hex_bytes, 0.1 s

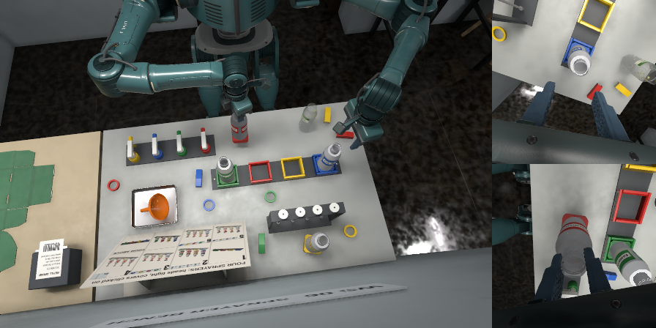R -37 803 460, 0 100 1, 44 1 -90, 27. L 286 748 353, 0 100 0, -28 0 96, 50. Base. Camera 1021, -1 94 34, 100 1 0

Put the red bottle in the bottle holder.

81B8417F87E97F98DAD058008008008008008008BF800800800
